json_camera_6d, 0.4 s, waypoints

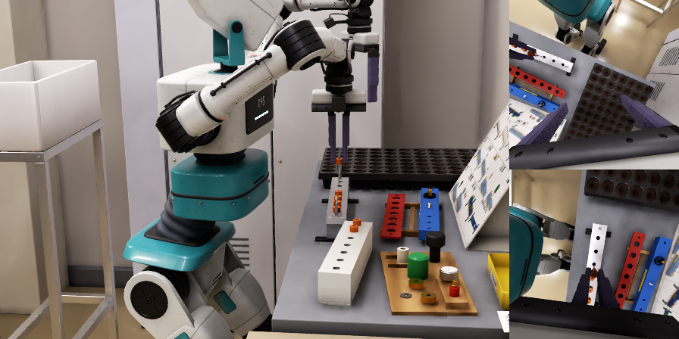R 206 -29 1938, 3 97 26, 99 1 -13, 16. L 282 -204 2143, 3 97 25, -38 -22 90, 128. Base. Camera 615, -3 -97 -25
{"right": {"position": [0.206, -0.029, 1.938], "rotation": [0.131, -0.257, 0.958, 0.991, 0.006, -0.134], "gripper": 0.016}, "left": {"position": [0.282, -0.204, 2.143], "rotation": [-0.923, 0.122, -0.365, -0.384, -0.222, 0.896], "gripper": 0.128}, "base": [0.000, 0.000, 0.000]}

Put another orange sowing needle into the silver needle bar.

{"right": {"position": [0.207, 0.002, 1.946], "rotation": [0.130, -0.257, 0.958, 0.991, 0.005, -0.133], "gripper": 0.000}, "left": {"position": [0.282, -0.204, 2.143], "rotation": [-0.923, 0.122, -0.365, -0.384, -0.222, 0.896], "gripper": 0.128}, "base": [0.000, 0.000, 0.000]}
